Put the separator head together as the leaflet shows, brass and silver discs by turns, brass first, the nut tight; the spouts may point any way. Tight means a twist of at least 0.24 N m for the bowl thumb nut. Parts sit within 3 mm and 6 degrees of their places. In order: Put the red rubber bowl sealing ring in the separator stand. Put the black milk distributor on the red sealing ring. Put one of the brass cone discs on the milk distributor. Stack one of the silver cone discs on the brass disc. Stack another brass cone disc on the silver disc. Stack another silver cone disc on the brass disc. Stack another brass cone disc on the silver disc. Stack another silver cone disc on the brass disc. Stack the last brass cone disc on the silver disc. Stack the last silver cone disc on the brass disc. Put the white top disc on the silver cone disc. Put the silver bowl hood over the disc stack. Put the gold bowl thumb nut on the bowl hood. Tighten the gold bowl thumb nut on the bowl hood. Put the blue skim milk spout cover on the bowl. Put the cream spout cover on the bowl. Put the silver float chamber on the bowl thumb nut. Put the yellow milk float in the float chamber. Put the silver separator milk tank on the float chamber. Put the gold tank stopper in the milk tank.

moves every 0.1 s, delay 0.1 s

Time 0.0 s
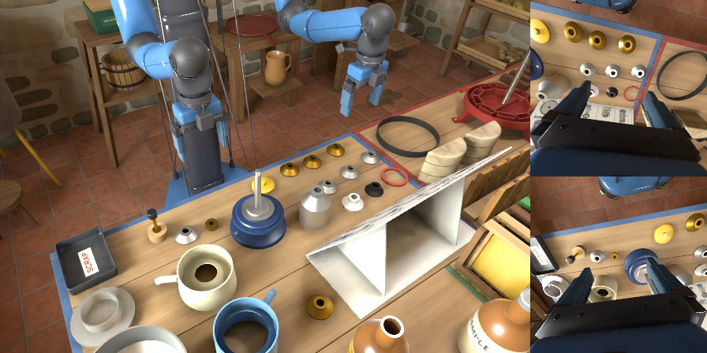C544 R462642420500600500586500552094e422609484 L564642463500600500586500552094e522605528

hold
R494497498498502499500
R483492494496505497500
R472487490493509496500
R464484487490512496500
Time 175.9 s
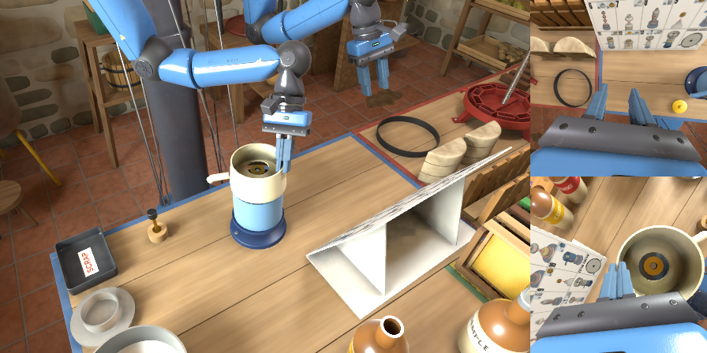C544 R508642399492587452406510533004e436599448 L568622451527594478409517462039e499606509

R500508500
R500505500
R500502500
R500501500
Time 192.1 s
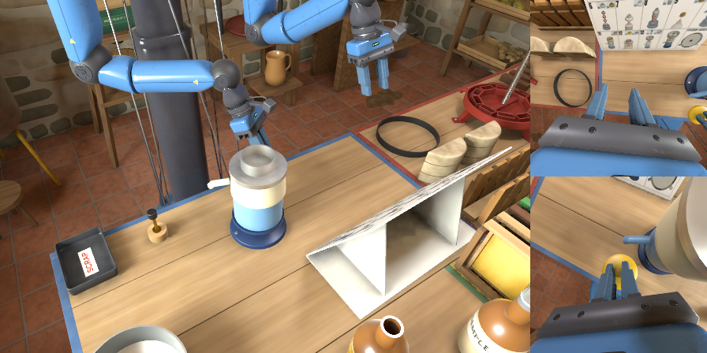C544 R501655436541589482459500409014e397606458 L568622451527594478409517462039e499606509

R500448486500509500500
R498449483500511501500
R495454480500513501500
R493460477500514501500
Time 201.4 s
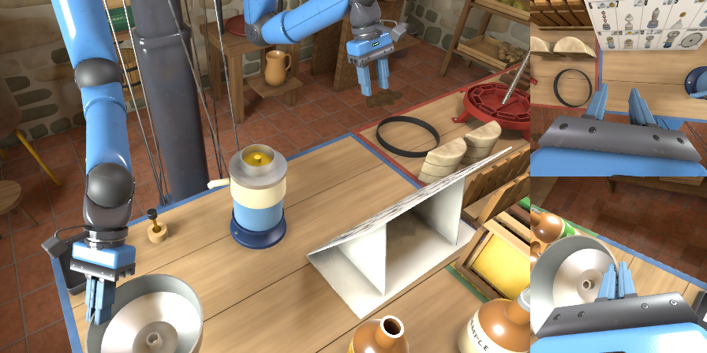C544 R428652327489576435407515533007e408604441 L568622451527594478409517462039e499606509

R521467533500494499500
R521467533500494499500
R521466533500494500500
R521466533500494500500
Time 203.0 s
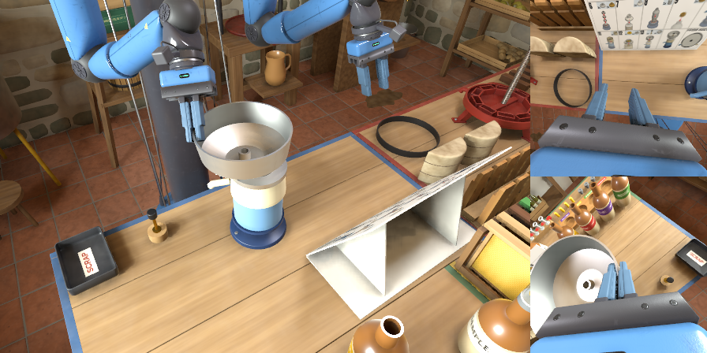C544 R467612393510575435401514500007e397606460 L568622451527594478409517462039e499606509

R514502521
R509501513500499499500
R505500507
hold
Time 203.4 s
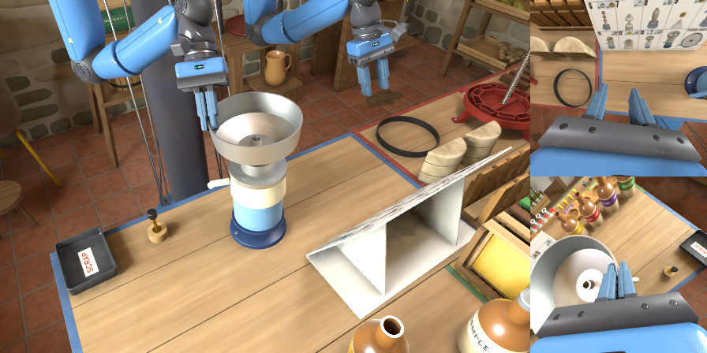C544 R472612400512576436401514499007e397606459 L568622451527594478409517462039e499606509

R501499501
R501499501
hold
R500499501500500498500
hold
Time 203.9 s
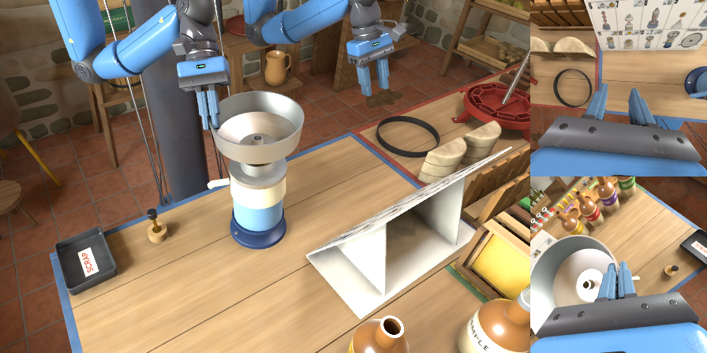C544 R472612400512576436401515499007e397606459 L568622451527594478409517462039e499606509

hold
hold
R501502501500500502500
R501505502499500503500
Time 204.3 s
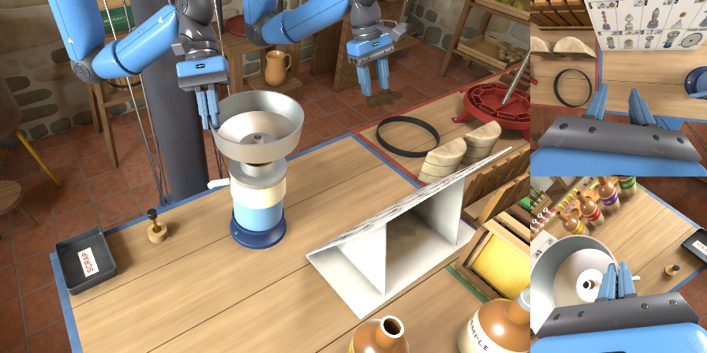C544 R472613401511576436401514499007e398606459 L568622451527594478409517462039e499606509

R501507501499500502500
R501509501
R500509500
R499508500
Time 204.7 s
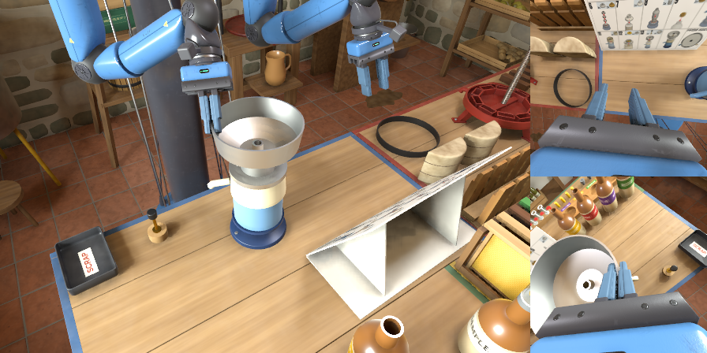C544 R472617401510575435401511499007e397606459 L568622451527594478409517462039e499606509

R499505501
R500502501
hold
hold
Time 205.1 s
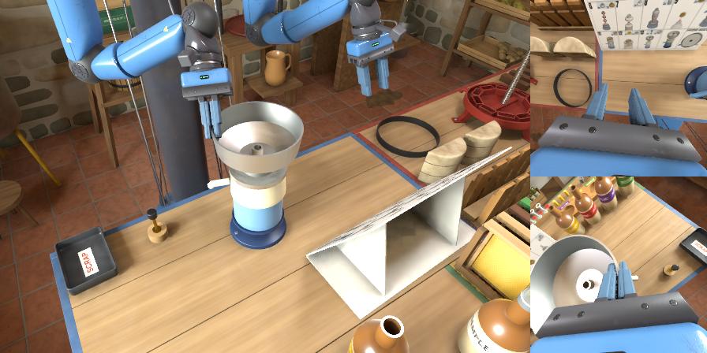C544 R472618401510576435401512499007e396606459 L568622451527594478409517462039e499606509

R500500500500500500515
hold
hold
hold
hold
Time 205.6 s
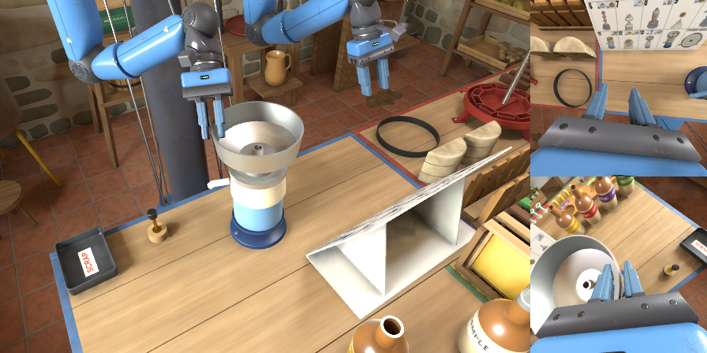C544 R472619401510576435401512499022e396606459 L568622451527594478409517462039e499606509

hold
R500487500
R500475500500500500519
R498474500500501501500
R495480499498502501500
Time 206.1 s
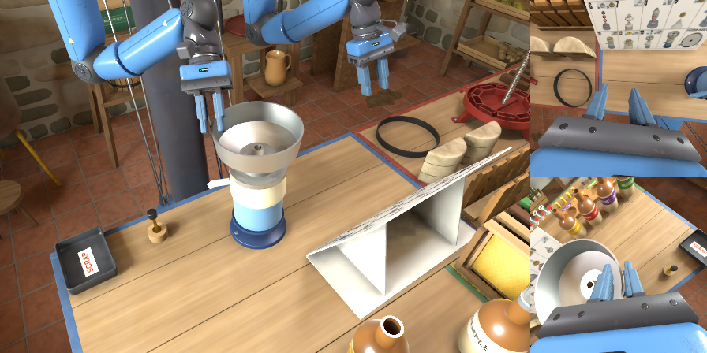C544 R472610401509576435401511499022e400606458 L568622451527594478409517462039e499606509

R487491498495505502500
R479501497493509503500
R472507496490511503500
R468509495488512504500
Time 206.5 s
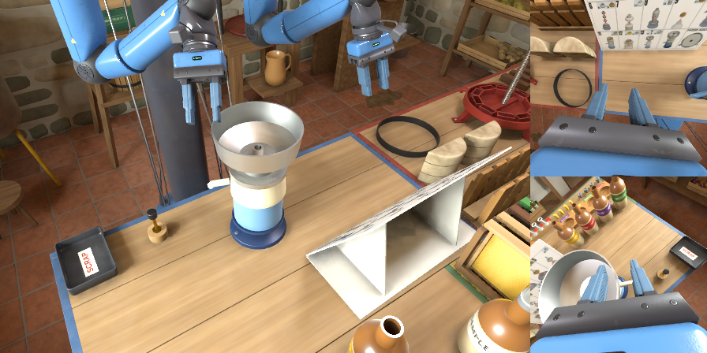C544 R465609400501570429401509508041e395606459 L568622451527594478409517462039e499606509

R467511495487512504500
R468512496487512503500
R467518496488513503500
R466525497489514502500
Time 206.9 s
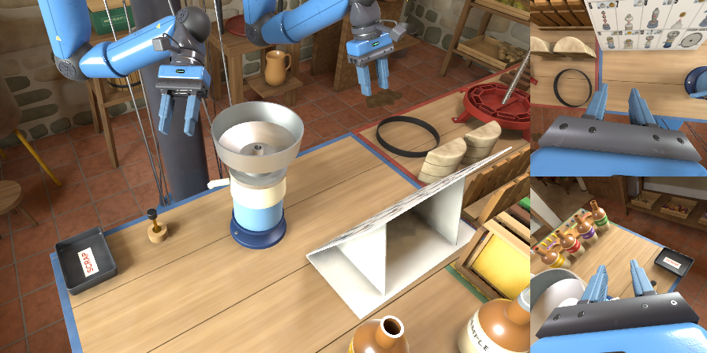C544 R449616397480553417404507527041e384604461 L568622451527594478409517462039e499606509

R467533498492514502500
R470540498496513502500
R475546499499513501500
R480549500503512501500
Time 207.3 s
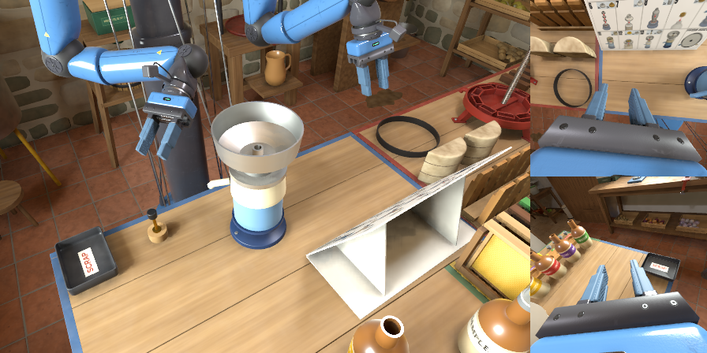C544 R436630396464545418410508543041e380603463 L568622451527594478409517462039e499606509

R486551501506511501500
R490551502508511500500
R493545502507509500500
R495536502506506500500
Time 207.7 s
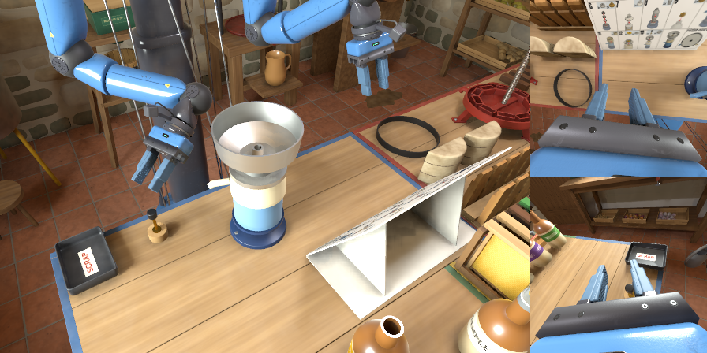C544 R430653396450551430419503559041e387605463 L568622451527594478409517462039e499606509

R497524501504503500500
R499513501
R499506501
hold
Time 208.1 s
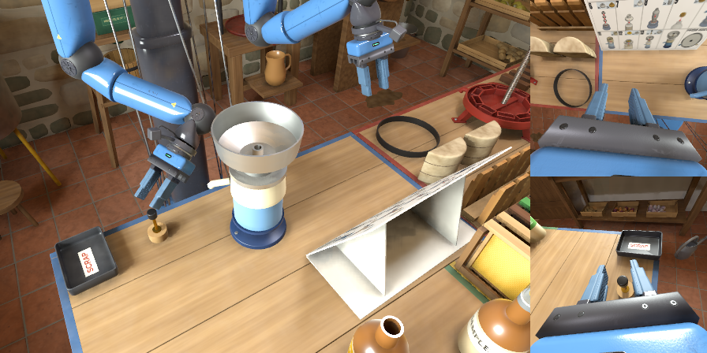C544 R429662397447553434422500562041e389605462 L568622451527594478409517462039e499606509

hold
hold
hold
R500509500500501499500
R500519500
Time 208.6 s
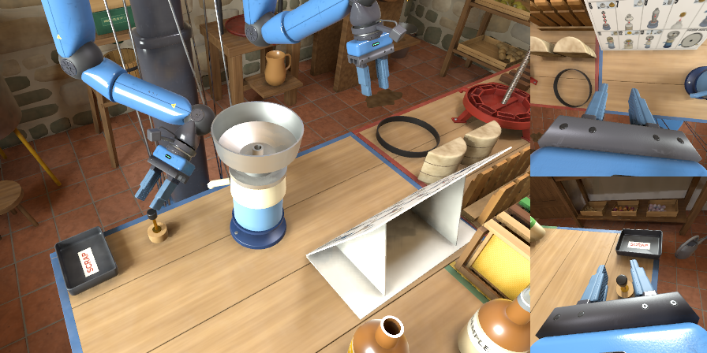C544 R429663397448554434422500562041e390605462 L568622451527594478409517462039e499606509

R500521500
R500520501
R500515501
R500509500501500500460
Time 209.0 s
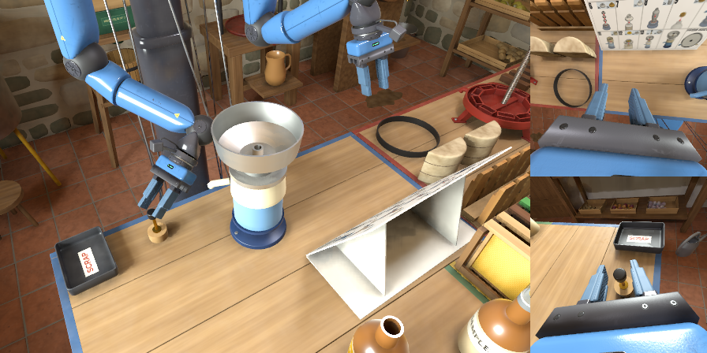C544 R429672397447554434422500563041e393606461 L568622451527594478409517462039e499606509

R500505500
R500502500
R500501500
hold
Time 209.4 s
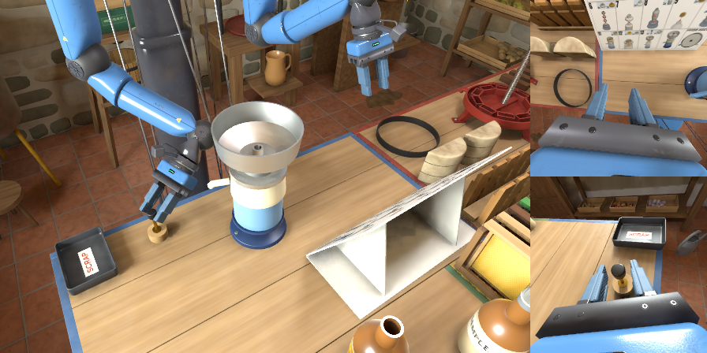C544 R429674397447554435422500563036e394606461 L568622451527594478409517462039e499606509

hold
hold
hold
hold
R500487500
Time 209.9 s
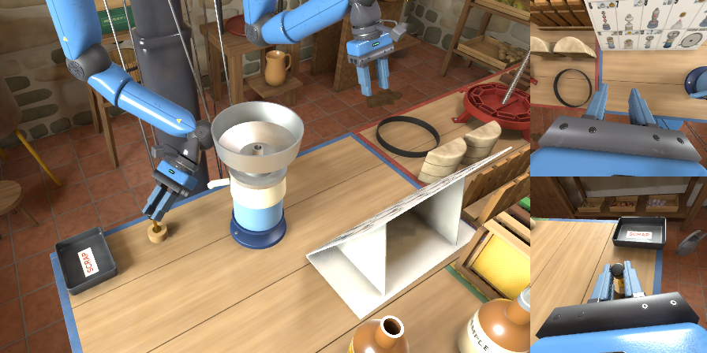C544 R429674397447554435422500563021e394606461 L568622451527594478409517462039e499606509

R500472500
R504460500499498500500
R508452500499496501500
R511449501500496501500
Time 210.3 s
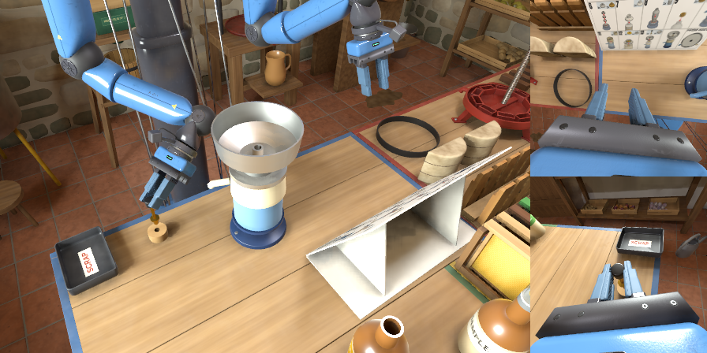C544 R432655397450555433420500560021e388605463 L568622451527594478409517462039e499606509

R513449501500495500500
R515449499499494500500
R516449499499493501500
R517449499499493501500
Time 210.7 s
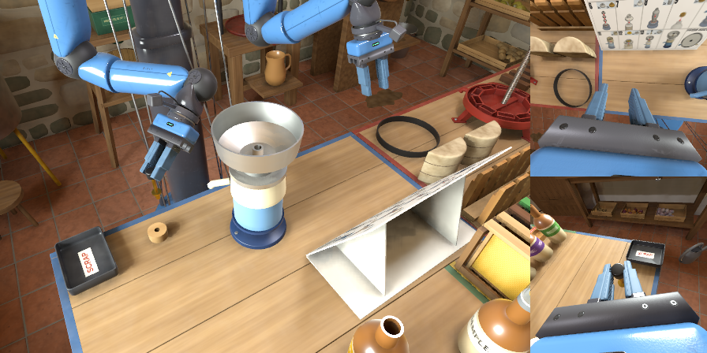C544 R438633397457554428414500552021e387605462 L568622451527594478409517462039e499606509

R519449499500492500500
R521450498500490500500
R522451497499489500500
R525454495499486500500
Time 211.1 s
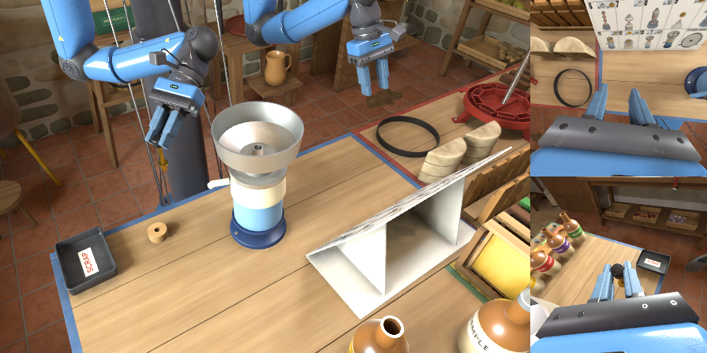C544 R446613396467555423408500540021e392605460 L568622451527594478409517462039e499606509

R528459494500483500500
R528468494500482500500
R526477495499482500500
R525482497499482500500
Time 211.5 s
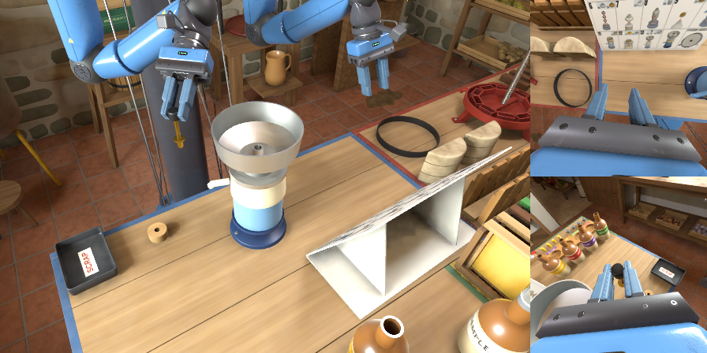C544 R458599394488555417401500514021e397606459 L568622451527594478409517462039e499606509

R525485500500482500500
R524488503500482500500
R523490505500482500500
R522491507500482499500
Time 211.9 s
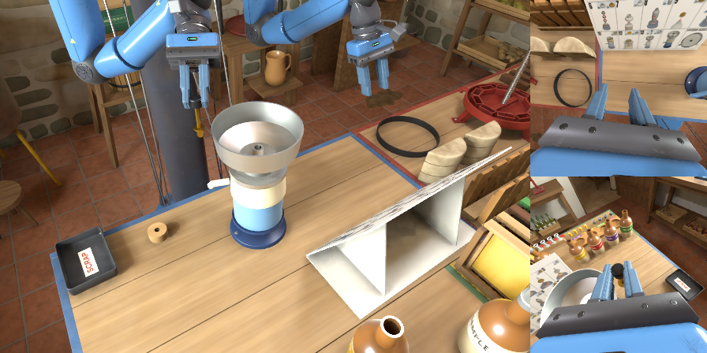C544 R469593395511555417401500487021e398606459 L568622451527594478409517462039e499606509

R522493509499482499500
R523495511499482500500
R526496512500482500500
R534499511500482500500
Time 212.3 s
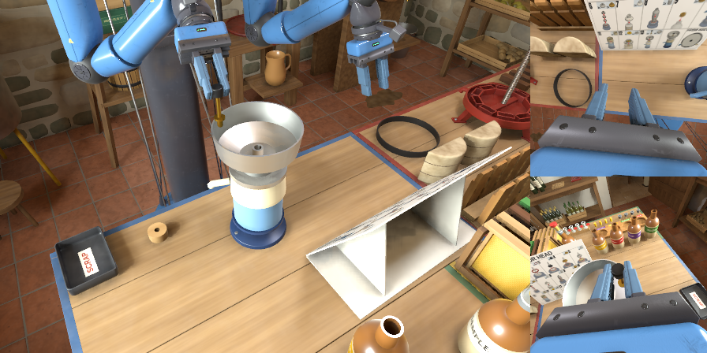C544 R480591400533554423408500460021e397606459 L568622451527594478409517462039e499606509

R540503509500483500500
R535509506500487499500
R525516503500491499500
R512525502
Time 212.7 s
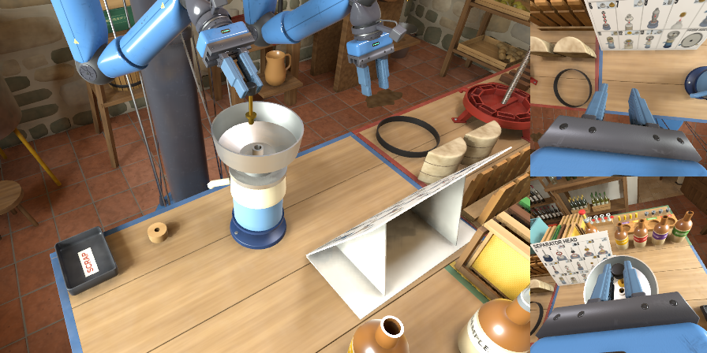C544 R495596403549554431419500442021e400606458 L568622451527594478409517462039e499606509

R502530501
R499525500
R499516500
R500509500
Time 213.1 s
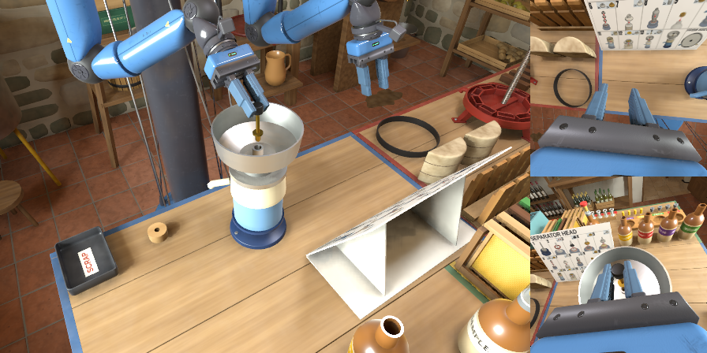C544 R495606403549554431419500442021e395606459 L568622451527594478409517462039e499606509

hold
R500501500
hold
hold
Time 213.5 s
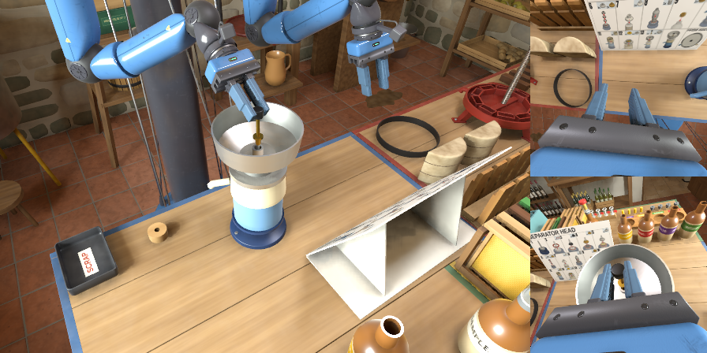C544 R495607403549554431419500442021e394606459 L568622451527594478409517462039e499606509

hold
hold
hold
R500504501501500500500
R499509501
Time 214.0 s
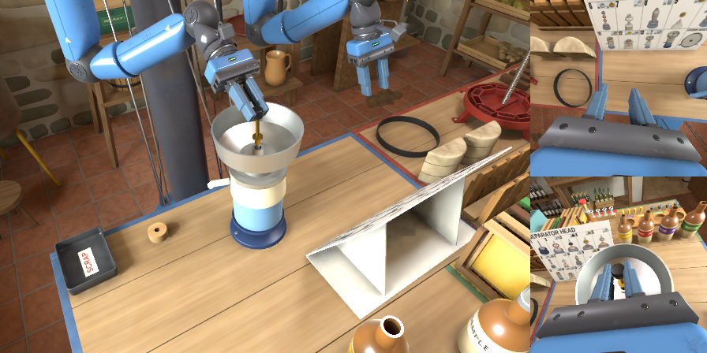C544 R495607403549554432419501442021e394606459 L568622451527594478409517462039e499606509

R499510501
R499510501
R500510501
R500509500
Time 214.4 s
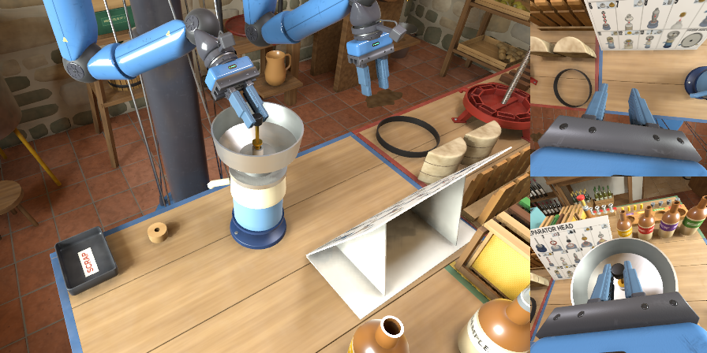C544 R495613404549554432419501442021e392605460 L568622451527594478409517462039e499606509

R500506500
R500503500
hold
hold
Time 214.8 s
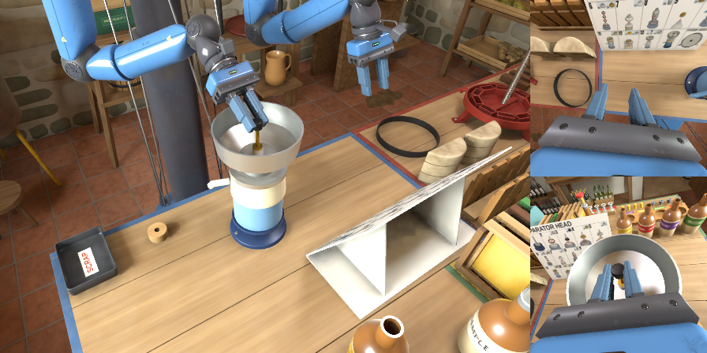C544 R495614404549554432419501442021e392605460 L568622451527594478409517462039e499606509

R499500500500499500514
R499500500500500500512
R500500500
hold
hold
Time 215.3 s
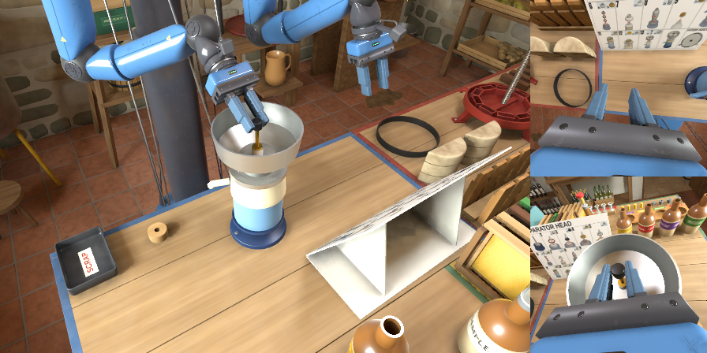C544 R495614404549554432419501442034e391605460 L568622451527594478409517462039e499606509

hold
hold
hold
R500489500
R500478500500500500540
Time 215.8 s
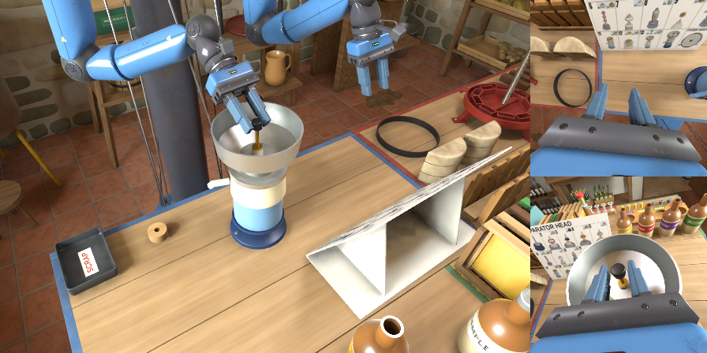C544 R495612404549554432419501442033e392605460 L568622451527594478409517462039e499606509

R500473500500500500540
R500474500500500500540
R500480500500500500540
R500488500500500500540
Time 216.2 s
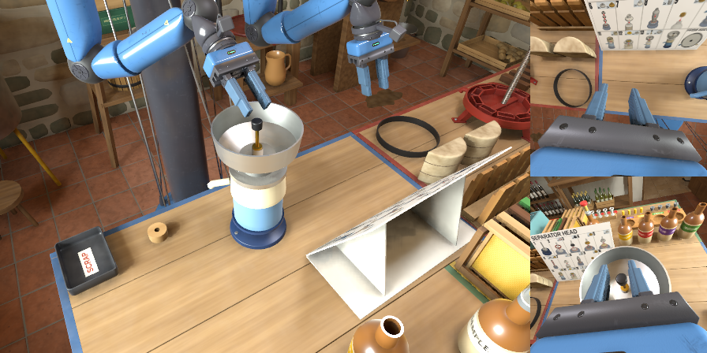C544 R495601404549554432419501442049e396606459 L568622451527594478409517462039e499606509

R500495500500500500540
R500498500500500500531
hold
hold
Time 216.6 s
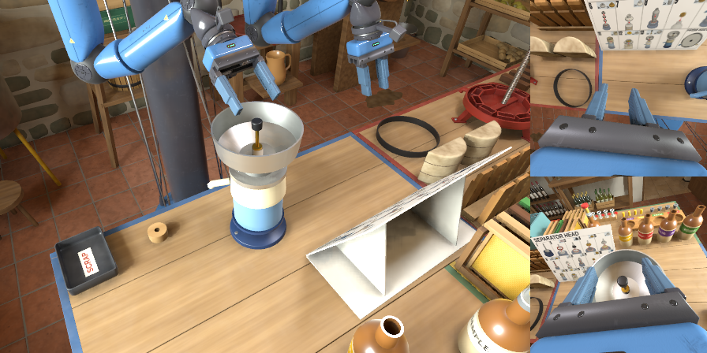C544 R495600404549554432419501442093e397606459 L568622451527594478409517462039e499606509

hold
hold
hold
hold
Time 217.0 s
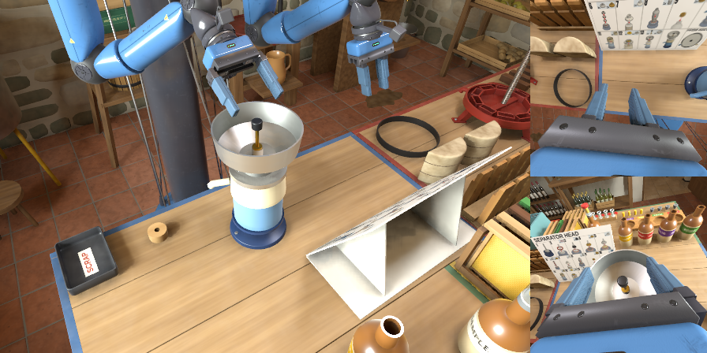C544 R495600404549554432419501442094e397606459 L568622451527594478409517462039e499606509

hold
hold
hold
hold
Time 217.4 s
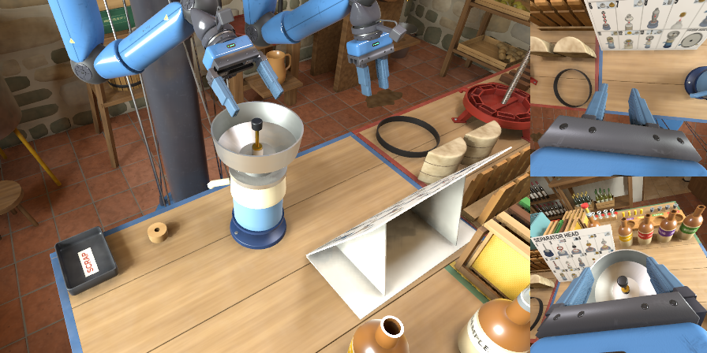C544 R495600404549554432419501442094e397606459 L568622451527594478409517462039e499606509

done
